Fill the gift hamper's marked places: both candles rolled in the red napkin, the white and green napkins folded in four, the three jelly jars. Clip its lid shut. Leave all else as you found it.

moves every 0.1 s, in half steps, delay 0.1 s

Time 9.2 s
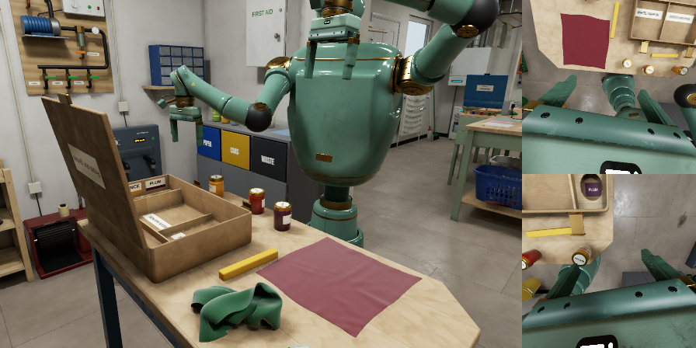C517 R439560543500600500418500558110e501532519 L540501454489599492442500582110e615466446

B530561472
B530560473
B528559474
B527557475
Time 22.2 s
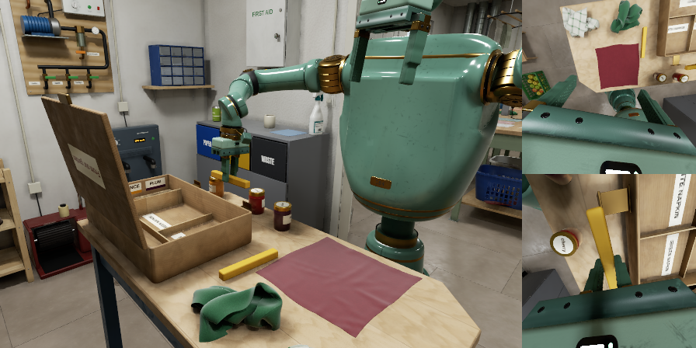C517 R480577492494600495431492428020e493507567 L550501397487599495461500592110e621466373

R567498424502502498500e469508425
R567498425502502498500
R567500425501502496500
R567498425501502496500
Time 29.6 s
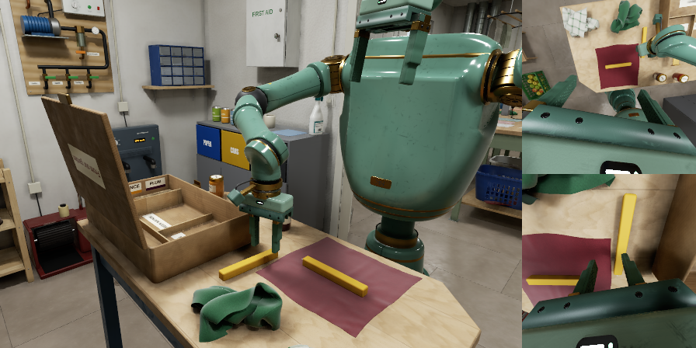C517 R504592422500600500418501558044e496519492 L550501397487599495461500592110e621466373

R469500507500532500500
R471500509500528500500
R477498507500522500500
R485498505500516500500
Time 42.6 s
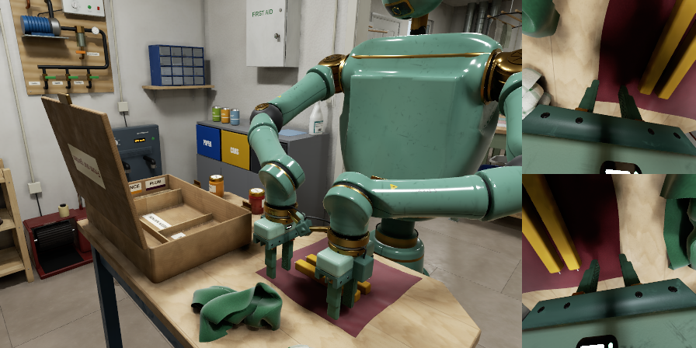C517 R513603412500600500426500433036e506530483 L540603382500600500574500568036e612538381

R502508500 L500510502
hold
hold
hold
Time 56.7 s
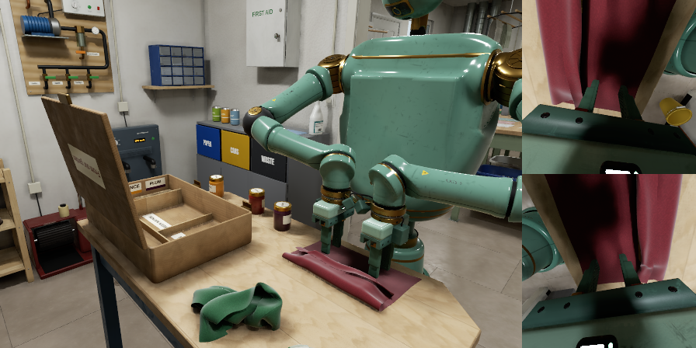C517 R547602438501600500430500429039e501533493 L569603414500600500577500564039e631542377

R502498520500468500500 L522498499500534500500
R503498522500464500493 L524498499500536500500
R505498521500462500500 L524498499500536500500
R504498520500462500500 L520498500500536500500
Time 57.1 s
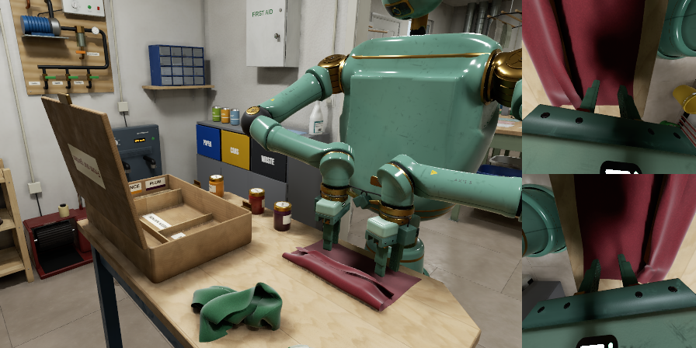C517 R547602443501600500450500413032e499533496 L574602414500600500591500542033e636541376

R505500515500464500500 L516500500500536500500
R505500511500464500500 L515500501500538500497
R504502509500464500500 L511500504500538500500
R504502509500462500497 L510500506500538500500
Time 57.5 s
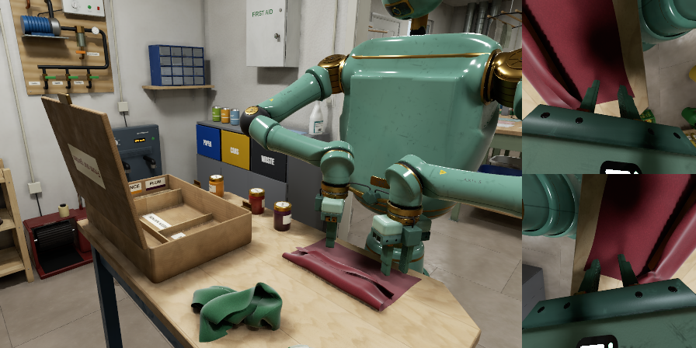C517 R548602446501600500472500404032e498533497 L577602414500600500598500519030e638541375

R507500511500462500500 L510500506500536500500
R508500508500464500500 L509500504500536500500
R506500509500464500500 L509500502500536500500
R506500509500462500500 L509502504500538500497
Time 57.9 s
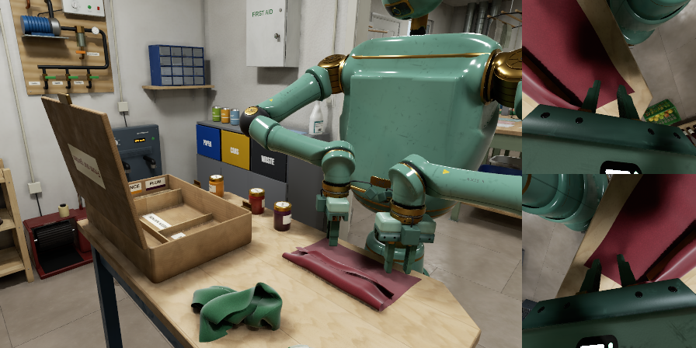C517 R549602448501600500499500400029e498533497 L579603415500600500600500492030e639541375

R506500509500462500500 L509502504500538500500
R506500507500464500503 L509500504500536500500
R506500509500464500500 L509500504500536500500
R506500509500462500494e503506503 L509500504500536500500
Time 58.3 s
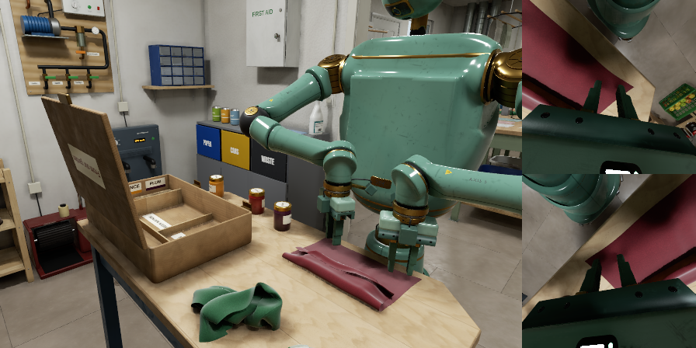C517 R551602449501600500526500403033e498533498 L581603416500600500594500465027e640540375

R506500509500462500500e503508503 L510500506500538500500e507506503
R506502509500464500493 L510500506500536500500
R506502507500466500500 L507500505500534500503
R506500507500470500500 L507500503498530500500
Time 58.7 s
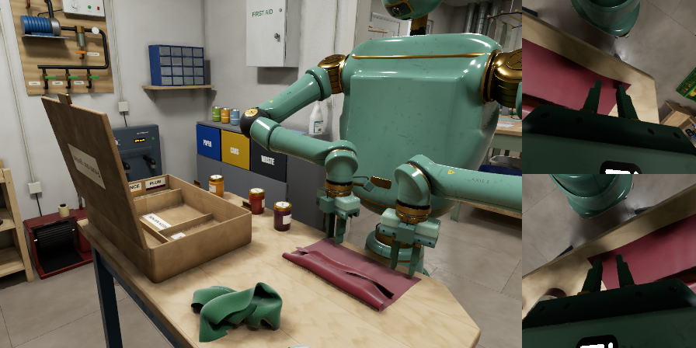C517 R552603451500600500551500414025e498534498 L583603417500600500581500442027e642541375

R506500507500476500500 L507500503498524500500
R503500505500482500500 L504500501500518500495
R500500502500490500500 L502498502500510500500
hold
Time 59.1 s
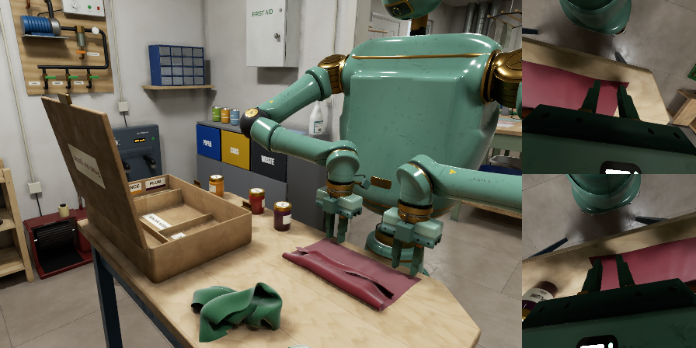C517 R553603452500600501566500425025e498534498 L584603417500600500569500428026e642541375

R500498500
L500500500
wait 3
R500502502 L502500502
R502504502 L503502503
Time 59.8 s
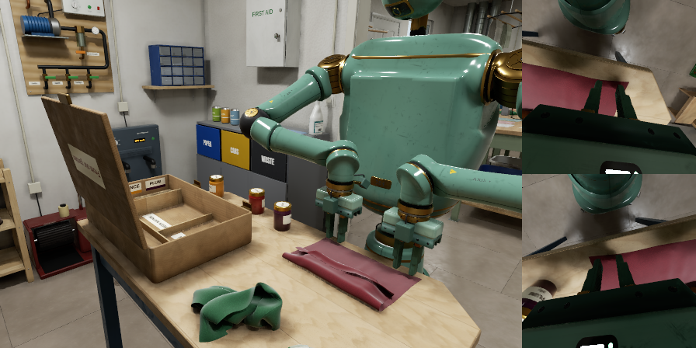C517 R553603452500600501567500426025e498534498 L584603417500600499568500427025e642541375

R503504503 L503504505
R503504503 L504506507
R500504502 L503506505
R500504500 L500504502
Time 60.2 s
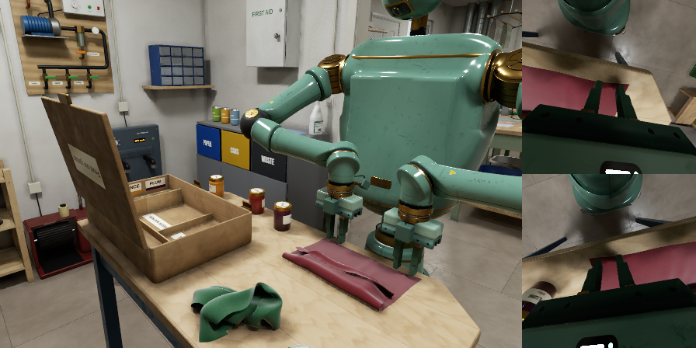C517 R553604453500600501567500426025e498535499 L584604418500600499568500427025e642541375

R500504500 L500504500
R500506502 L500504502
R500506502 L500504502
R500504500 L500504502
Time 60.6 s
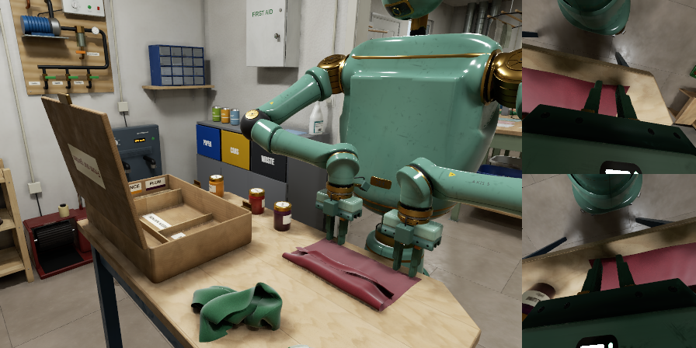C517 R553605453500600501567500426025e499535499 L585605418500600499568500427025e642542376

R502504500 L500506500
R502504500 L502506500
R500504502 L502504500
R500506502
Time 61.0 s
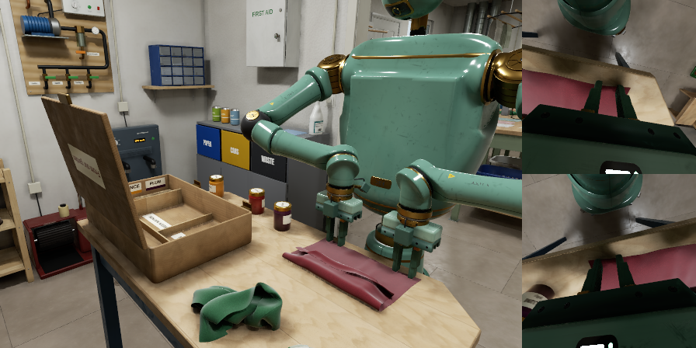C517 R553606453500600500567500426025e499536499 L585606418500600500568500427025e642542376

R502506500500500500495 L500506500500500500495
L498504500
R502504500500500500496 L498504502502500498496
R503504497 L498504502
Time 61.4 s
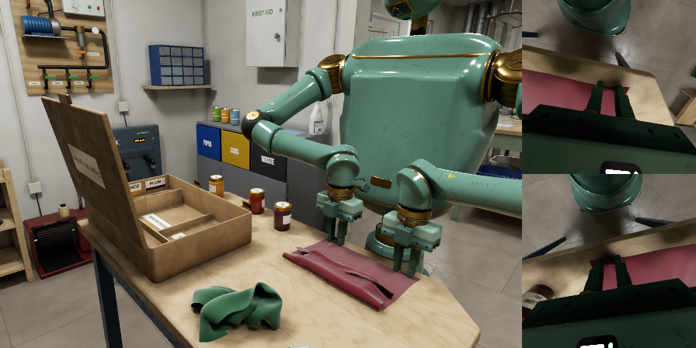C517 R553606453500600500567500426020e499536499 L584606419500600499568500427021e642542376

R503504497500500500496 L498504502500500500495
L498504502
R502504500502500500496 L498504502500500500497
R502504498
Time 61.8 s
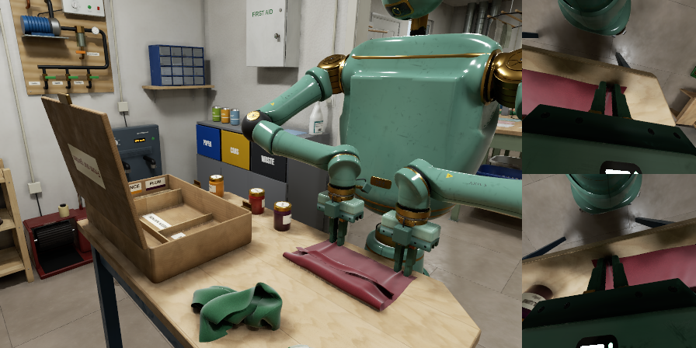C517 R554606452500600500567500426013e500536498 L584606419500600500568500426012e642543376

R502504498500500500497 L498504502500500500497
L498504502
R500506500 L498504502
R502506500 L498504502500500498495
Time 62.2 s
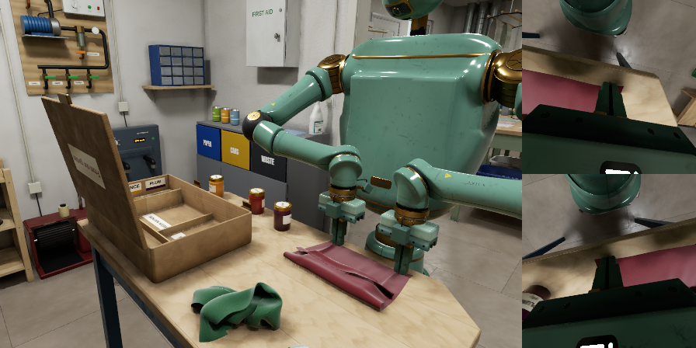C517 R555606451500600500568500426003e500536498 L583606420499600500568500426003e641543376

R502504500
hold
hold
R500504500500500500495
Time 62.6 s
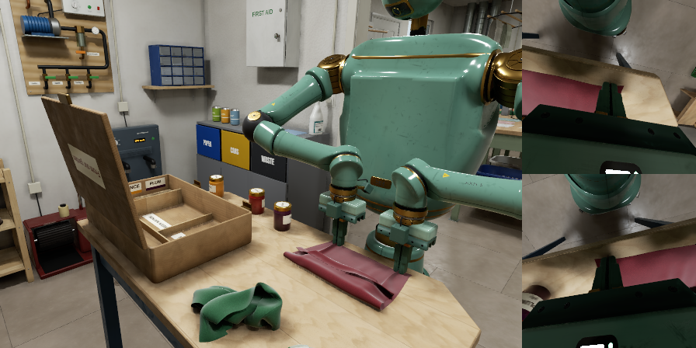C517 R555606451500600500567500426003e500536497 L583606420500600500568500426001e640543376

hold
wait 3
R500498500 L500498500
R498490498 L500490500500498498500
R497480497 L500480498
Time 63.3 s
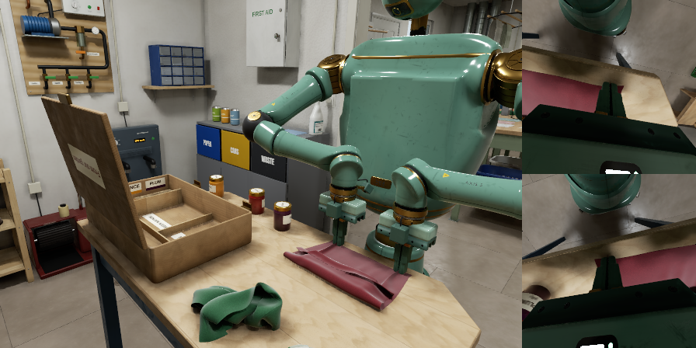C517 R555606451500600500568500426002e500536497 L583606420500600500568500426001e640543376

R495472497 L497472497
R493468495 L494468493
R490466492502500500500 L492464490502500500500
R485462487503500497500 L487462487503500497500
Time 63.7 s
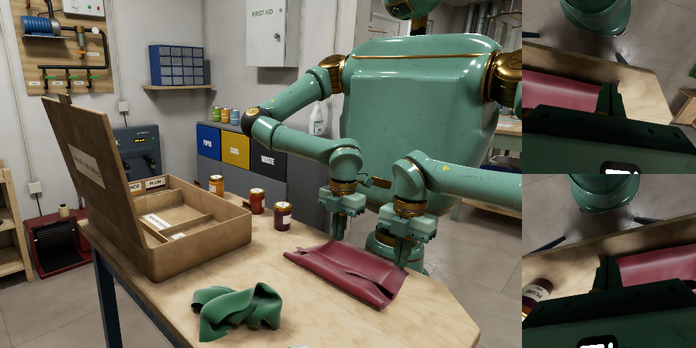C517 R554600450500600500568500426002e499533496 L582601419501600500568499427001e638540375

R482460485507500494500 L484460485505500495500
R478460482506500492500 L480458482506500492500
R475460479506500492500 L474458477506500492500
R472462474506500492500 L469462472506500492500
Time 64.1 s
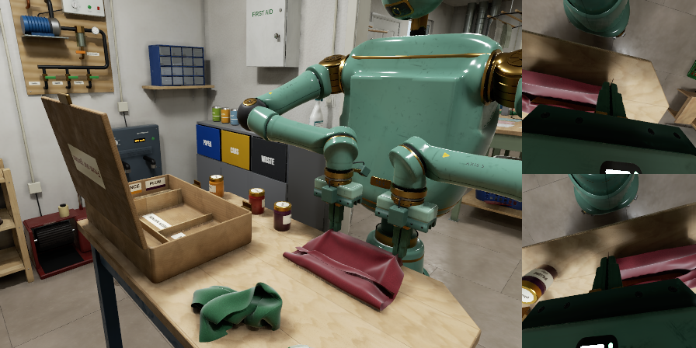C517 R550592447504600503568500426002e496526495 L579592416503600503568500427001e635534372

R467466471507500494500 L467468471506500492500
R464474469507500494500 L464472467506500492500
R462478468506502492500 L463478465505500493500
R459484464506502492500 L461484464505500493500
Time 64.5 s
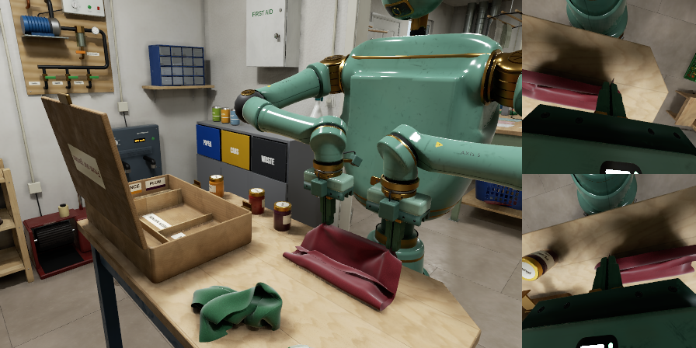C517 R543585440510599509568500426002e495520493 L571585409510599509568500427001e629528370

R459492462507500494500 L459492464506500492500
R459500462506500492500 L459500462506498492500
R461506464508500492500 L461506462508498492500
R462514466508500490500 L463512463508500490500
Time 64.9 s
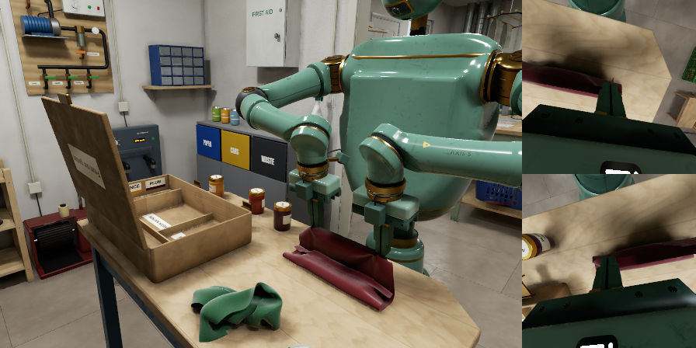C517 R535583433515598514567500426002e496519490 L564584402515598513568500427001e624526370

R464520469508500490500 L464520467508500490500
R467526473508500492500 L467528473508500490500
R472530477508500492500 L474532475508500490500
R480536482508500492500 L481536480506500492500
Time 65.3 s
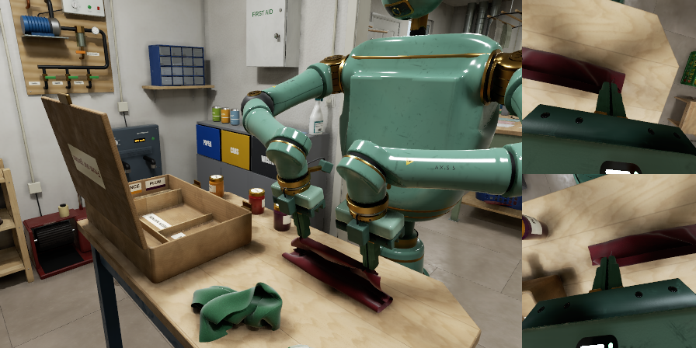C517 R527588425523595521567500426002e502523483 L555588395523595521568500427001e613528375

R485538487507500494500 L487538487505500495500
R490538492505500495500 L490538490505500493500
R492534494505500495500 L492536494505500493500
R495530497505500497500 L497530497503500495500
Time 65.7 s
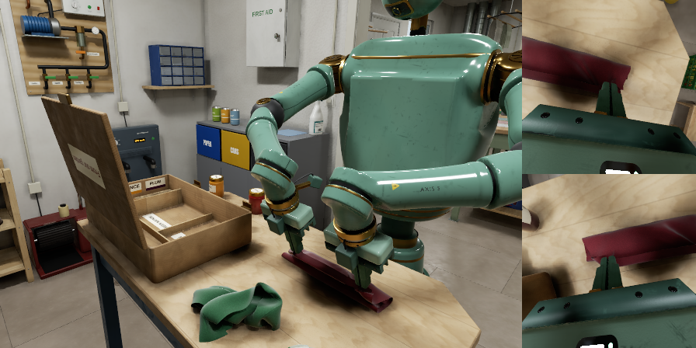C517 R524595423528593526567500426002e507526479 L552595392528593526568500427001e608531378

R498522500503500497500 L500522500502500498500
R500512502 L502512500
hold
hold
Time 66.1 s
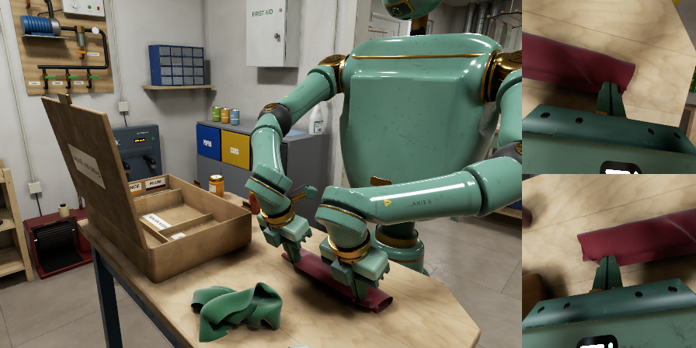C517 R523600422531591528567500426002e512529476 L552600391530591528568500427001e606533381

hold
R502502500 L500504502
R502506500500500502500 L498508502500502498500
R502510500 L498510502
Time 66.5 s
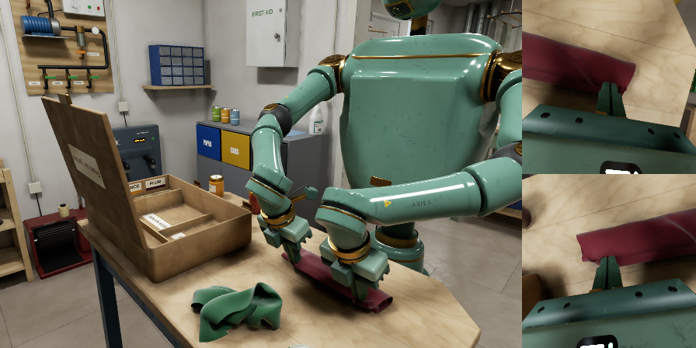C517 R524600422530591528567500426002e512529476 L552601391530591528568499427001e606533382

R500512500500500500514 L498512500500502500514
R500510498500500500506 L500510498500500502506
R497506497500500500497 L500510498
R495504495 L497510497498500500507
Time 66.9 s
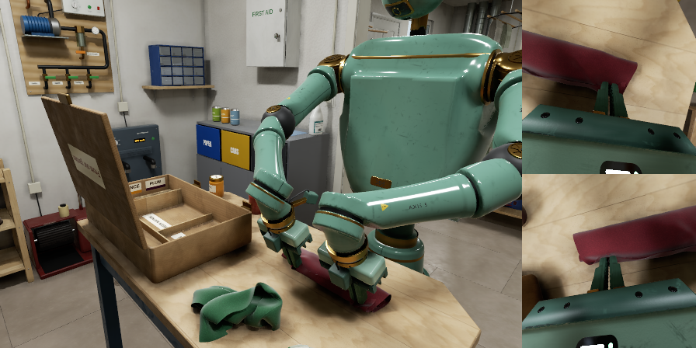C517 R524602422530591528567501426005e514530475 L551602391531591528568500426005e604534383

R492502494498500500503 L495510495498500500510
R490502492498500502500 L490502492
R490500492497500503500 L488500490497500503500
R487500489497500505500 L487502489495500505500
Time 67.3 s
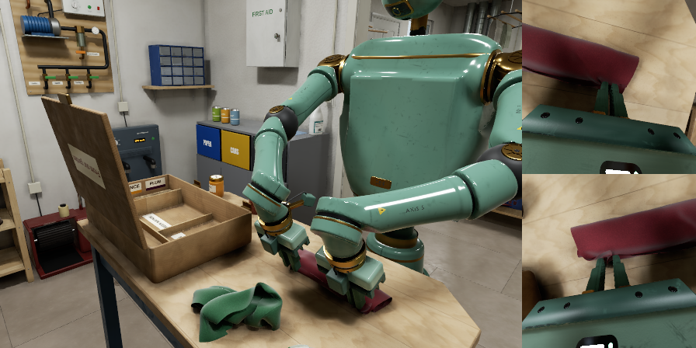C517 R522603420529591528567501426016e516530474 L550604390531591527568499426005e603535384

R485502487497500505500 L485502487
R486500485495500505500 L485498487495500505500
R487494487494500508506 L485494487494500508507
R485484489492500510500 L487486489492500510500
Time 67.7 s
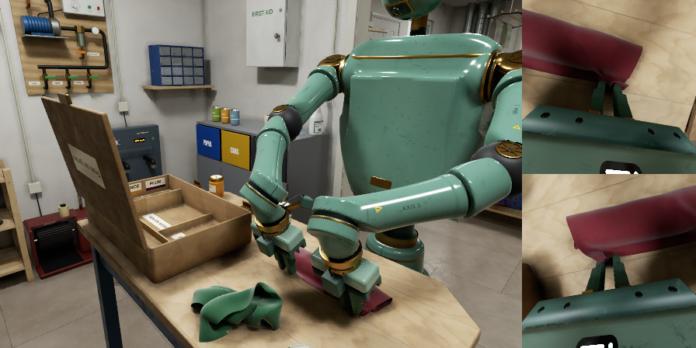C517 R519603417526593525567501426016e518529472 L547604387527593524568499426023e601534385

R490478492490500510510 L492478492490500510504
R497476497492504510500 L498476492492496508500
R502476502494510510510 L508478490493492506507
R505472505492514512500 L516476488491488506500
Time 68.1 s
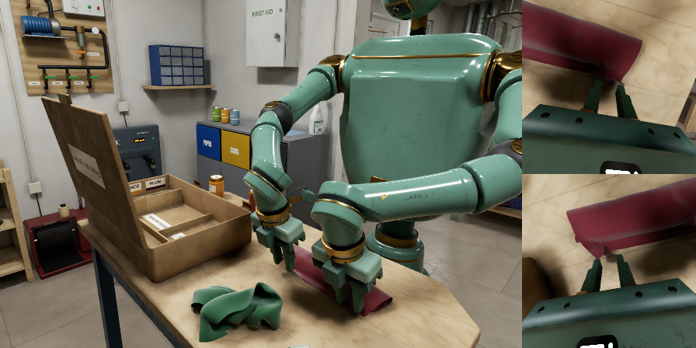C517 R517598416519596518565501424037e511527476 L546599384520596518570499428033e605532381

R508466508491518514509 L522472487489486507510
R510464510493524514500 L523466485488484509500
R514466509493528514504 L523464485486480509503
R518474508496530511500e479474515 L521466485489478507500
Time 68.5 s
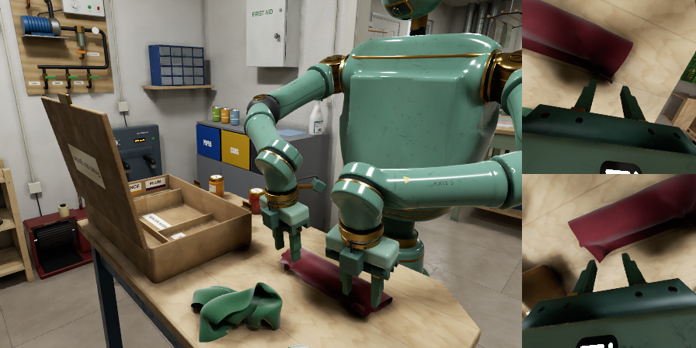C517 R519592417512599511554503416050e504523482 L549594382513598512577497436046e613530376

R520480508497532507504e485476507 L520470489493476504503
R518484506499534504500 L517472492495474503500
R520484506499534504505 L515472493495474503503
R522484505499534504500 L515472493496474501500
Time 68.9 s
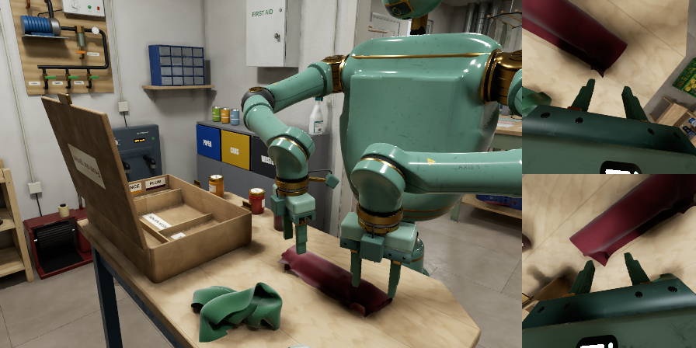C517 R522588419508599506532503405059e500519484 L553587379508599508587497451052e620526371

R520484506499534504504 L515474495496474501504
R520486506499534504500 L513474495497474503500
R519484504499534504504 L513472495495474503503
R520486506499534504500 L513472495494474501500
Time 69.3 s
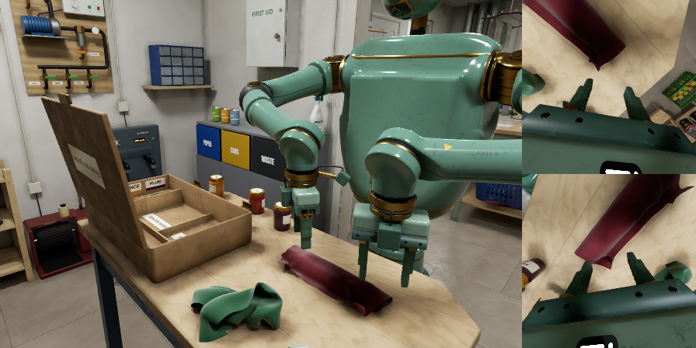C517 R527585420506600503507503400067e499515485 L556582378505600506595497469059e625523369

R520486506499534504505 L513472495496472501503
R520486506499534504500 L511474495497472503500
R520486506499534504503 L513474493497474503500
R518486506499530504500 L513474495496476501500
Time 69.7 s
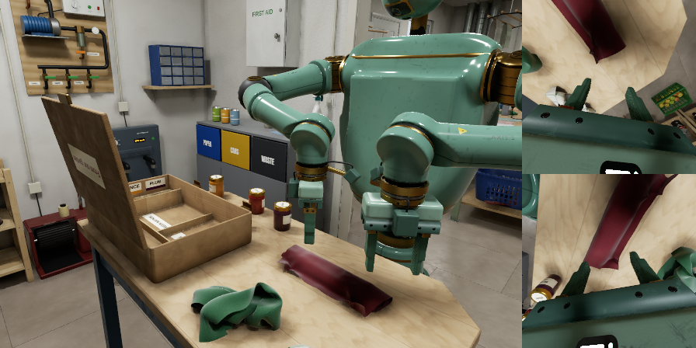C517 R530582421503600501482501402075e498512484 L559576377502600503599498488062e629519367

R515486505499526504500 L511476495496480501504
R513490503500522502500 L507482496496484501500
R509492502500518502500 L507486496498488500500
R507496503 L506492499498492500500
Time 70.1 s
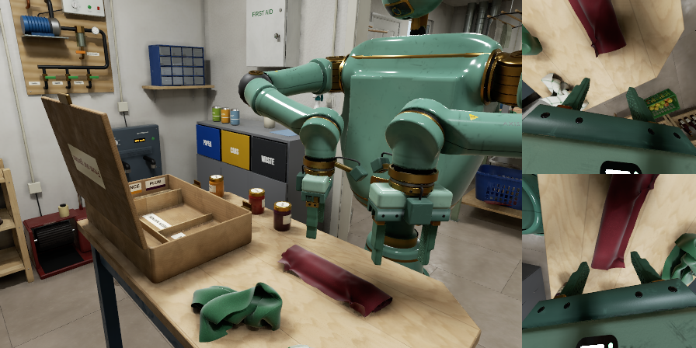C517 R533580421500600500464500407075e499508483 L561572376501600500600499502066e632515365

R502498502500502500505
hold
R500498500500500500497
hold
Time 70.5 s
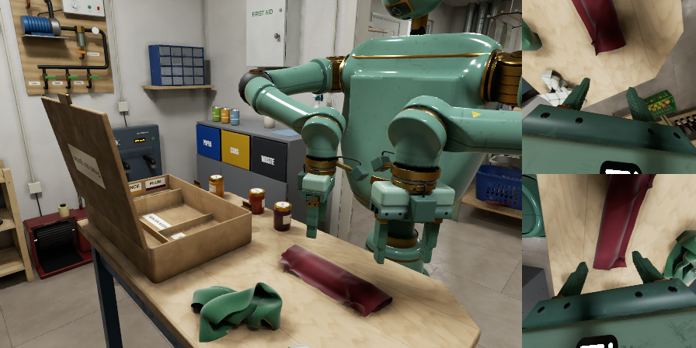C517 R534580422500600500462500408080e499508483 L561571375501600500600499505066e632514365

hold
hold
R502504498500504500500 L500498498500494500500
R505508495500508500500 L500498492500486500500
R510512492500514500500 L501496487500480500500
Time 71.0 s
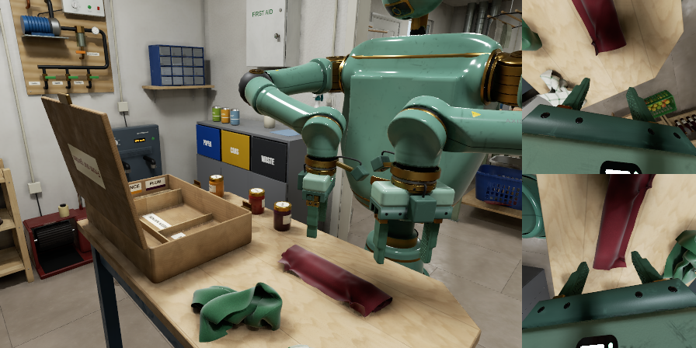C517 R534580421500600500461500408077e499508483 L561571375501600500600499506066e632514365

R512514489500516500504 L503494485500474500500
R512518489500518500500 L504494483500468500500
R513520487498520500500 L504494481500466500500
R515520486498522500500 L503492479500466502500
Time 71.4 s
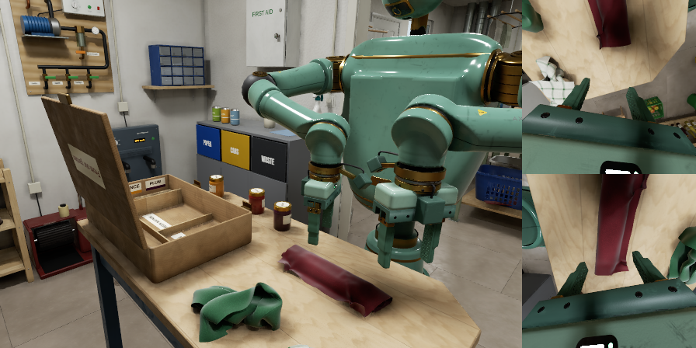C517 R536583419500600501451500413081e501509480 L561570372501600500597499524066e633513365

R515520486500522500500 L503492479500466502500
R515520486500522500500 L503492479500464500500
R515522484500522500503 L502492481500464500500
R513524487498522500500 L502492481500466500500
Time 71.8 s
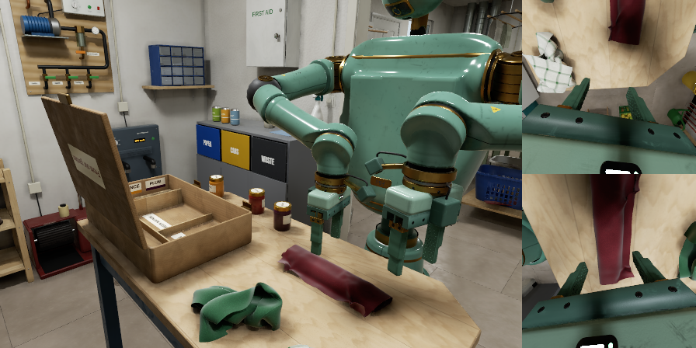C517 R539588416500600500437500422081e505512477 L562569368500600501588500548066e634511364

R512528489498520500496 L503492479500466500500
R510532492500516500500 L503492479500466500500
R510538492500512498500 L503492479500466500500
R508542492 L502492481500468500500
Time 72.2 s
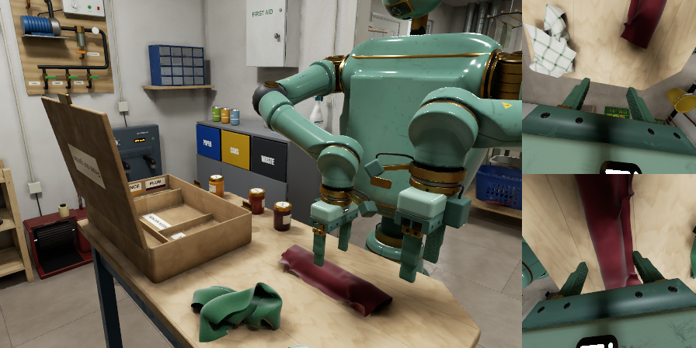C517 R541594413500600500427500432080e509516474 L563568363500600501573499569066e635509364

R505544497 L502492483500470500500
R502536500 L501494487500476500500
R500528500 L502496489500484500500
R500516500 L501498496500492500500
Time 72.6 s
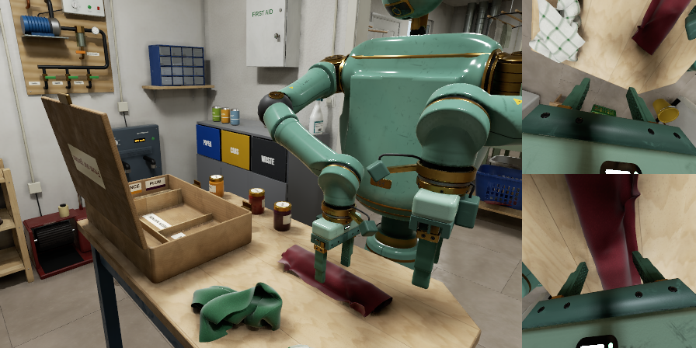C517 R543603412501600500425500434080e512522473 L563566360500600501556499583066e635508364

hold
hold
R500498502500500502490
hold
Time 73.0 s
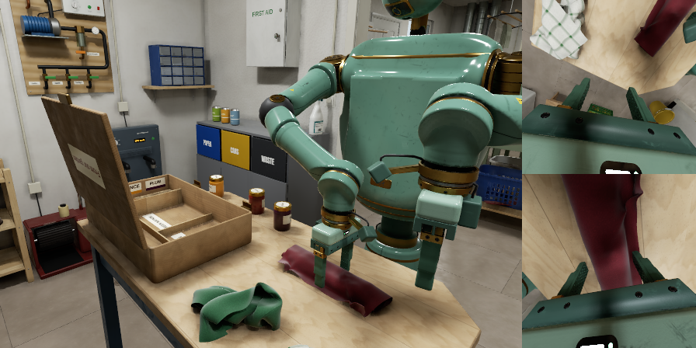C517 R542605412500600500425500434080e513523473 L563566359500600501553499585066e635508364

hold
hold
R500500500500500498490
hold
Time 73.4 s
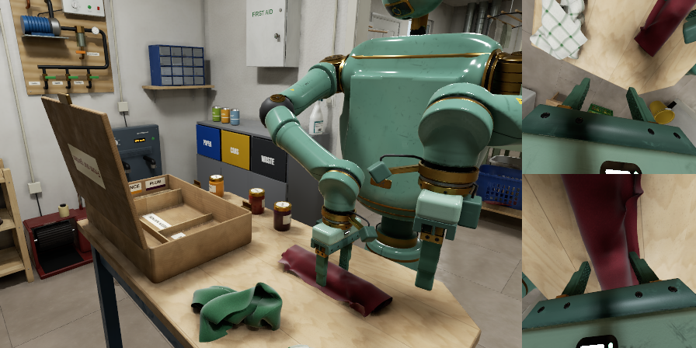C517 R543605412500600500425500434060e513523473 L563566359500600501553499585066e635508364

hold
hold
R500498502498500502490
hold
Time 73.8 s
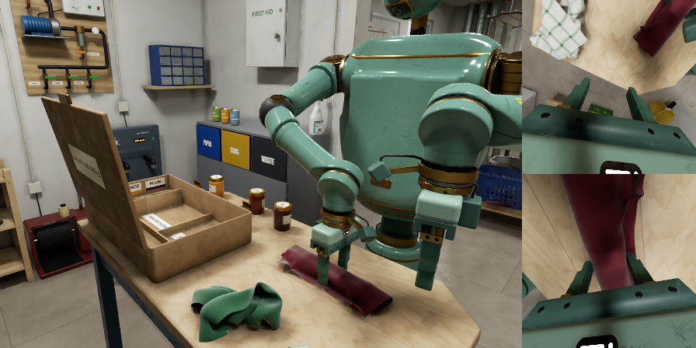C517 R542605412501600500425500434050e513523473 L563566359500600501553499585066e635508364

R500498500500500500500
hold
hold
hold
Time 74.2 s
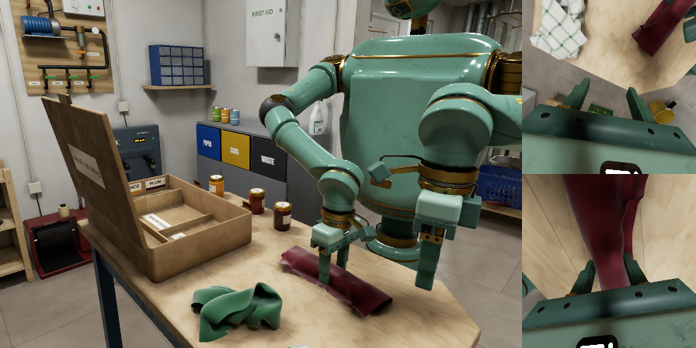C517 R542605412500600500425500434050e512523473 L563566359500600501553499585066e635508364

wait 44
R502500502500500500490
R502500502500500500490
R500500502500500500494
R500500500
R500500500502500498492
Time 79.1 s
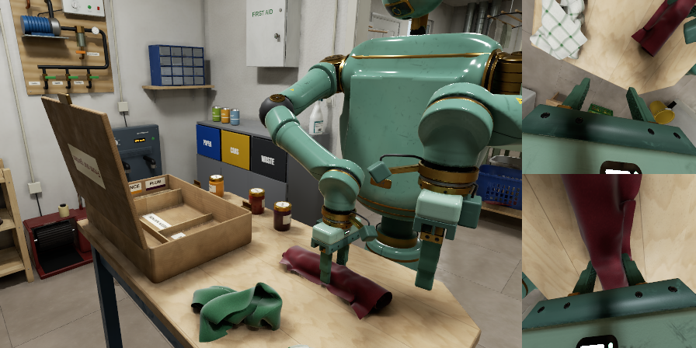C517 R543605412499600499425499434044e512523473 L563566359500600501553499585066e635508364

hold
hold
hold
L502498500
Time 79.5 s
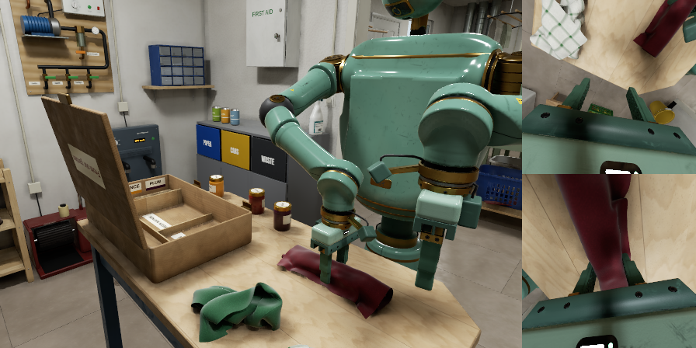C517 R543604412501600500425501434044e512523473 L563566359500600501553499585066e635508364

hold
hold
hold
hold
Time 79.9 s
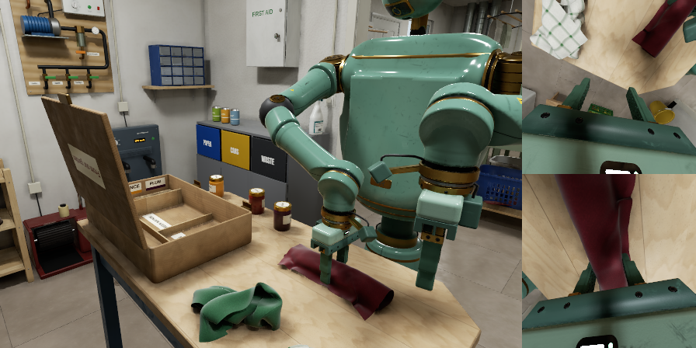C517 R543605412501600500425501434044e513523473 L563566359500600501553499585066e635508364

hold
hold
hold
hold
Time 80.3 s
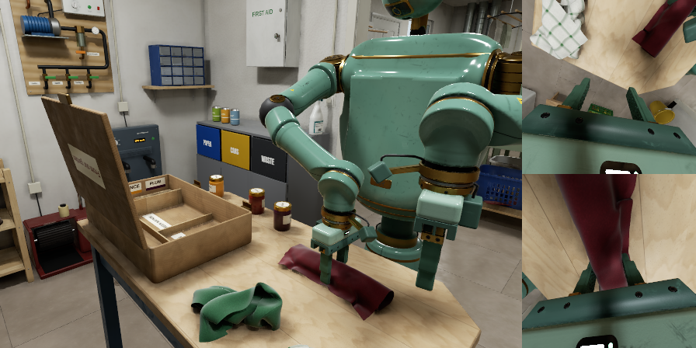C517 R543605412500600500425500434044e513523473 L563566359500600501553499585066e635508364

hold
hold
hold
R498484502
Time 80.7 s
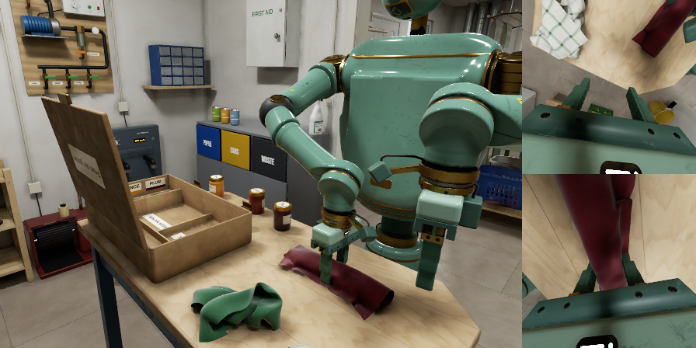C517 R543605412500600500425500434044e513523473 L563566359500600501553499585066e635508364

R498466502498500502500
R498448500
R500438500498500502500
R498428500498500502500
